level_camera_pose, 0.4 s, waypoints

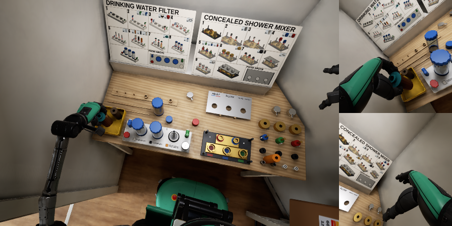R 482 558 267, 6 98 20, 25 -21 95, 96, tips 15 -12 123, 21 106 124, 4 106 125, -13 107 122, -28 104 102. L -303 799 248, 0 100 0, -19 0 -98, 29, tips 16 -23 124, 25 -67 125, 6 -67 125, -10 -43 56, -22 -42 51. Base. Camera 1023, -1 95 32, 100 1 0
R621639317506598520525479595096t500500500i500500500m500500500r500500500l500500500 L424700312500600500481500402029t500500500i500500500m500500500r500500500l500500500 B500500500

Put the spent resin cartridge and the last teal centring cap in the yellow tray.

L424719312501600501481501402014t501483496i498509498m500507497r500501500l501501500
